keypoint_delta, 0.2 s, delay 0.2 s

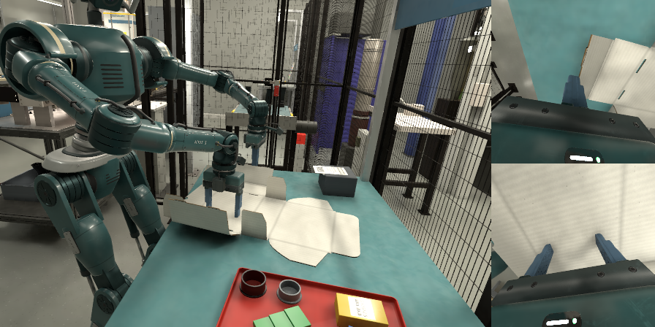R -46 427 781, 0 100 0, 94 0 -34, 81. L 55 376 1071, 1 100 3, -32 3 -95, 0. Base. Camera 442, 2 34 94, 100 -5 0

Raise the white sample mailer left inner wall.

R499512500495499503504501500 L497496484496499493500500501
